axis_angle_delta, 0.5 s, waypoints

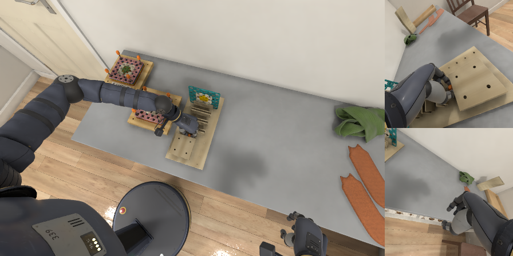R 470 -386 197, 0 0 -100, 99 12 0, 15, tips 15 26 124, 15 68 126, 6 43 74, -10 40 66, -22 39 59. L 524 69 24, -8 -3 -100, -43 90 1, 3, tips 15 -33 124, 16 -58 125, 6 -44 68, -10 -40 60, -21 -40 54. Base. Camera 368 -139 794, 23 27 -93, 67 -74 -5

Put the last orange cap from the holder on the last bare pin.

right position: 0.0 0.0 0.0; gripper: 1.5; thumb: 0.0 0.0 0.0; index: 0.0 0.0 0.0; middle: 0.0 0.0 0.0; ring: 0.0 0.0 0.0; little: 0.0 0.0 0.0
left position: 0.2 0.0 2.8; gripper: 0.0; thumb: 0.1 -1.2 -0.3; index: 0.2 1.1 -0.4; middle: 0.0 0.0 -0.4; ring: 0.0 -0.1 -0.2; little: 0.0 -0.1 -0.3
base: 0.0 0.0 0.0
